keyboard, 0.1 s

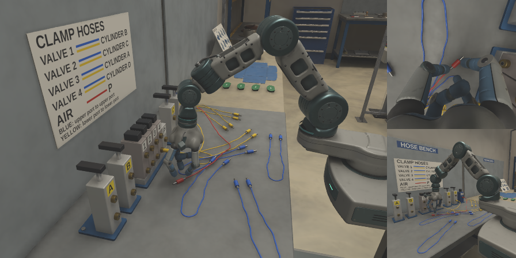R -33 554 776, -7 100 -5, -61 0 79, 17, tips 0 -18 158, 41 0 157, 0 18 158, 23 0 99. Base. Camera 606, 0 46 89, 100 1 0

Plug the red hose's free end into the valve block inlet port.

> f8 x1
